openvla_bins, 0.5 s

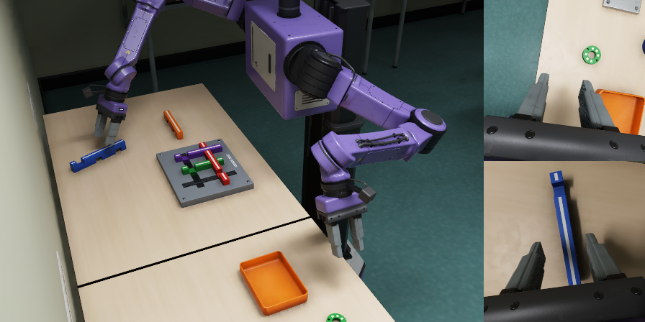R -431 -76 1657, -30 92 25, -69 -39 61, 56. L 227 186 1138, 18 96 19, -92 24 -30, 42. Base. Camera 936, -3 -82 -57

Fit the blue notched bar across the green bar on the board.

127 129 129 128 128 128 151 128 128 128 128 128 128 114 128 128 128
